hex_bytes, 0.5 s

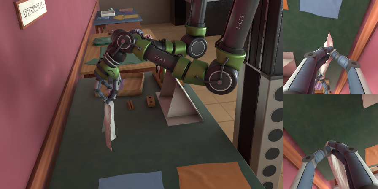R -168 487 1110, 4 100 -1, 98 -4 -20, 0, tips 0 -4 145, 12 2 146, -12 3 148. L -167 444 928, -13 99 5, -98 -12 -18, 0, tips 0 6 145, 12 -1 147, -12 -3 148. Base. Camera 743, -3 42 90, 100 7 0

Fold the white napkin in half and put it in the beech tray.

6A865C94384B8097AFFF28008008008008008008008008008DC9589988438267B4FF8800800800800800800800800800800800800
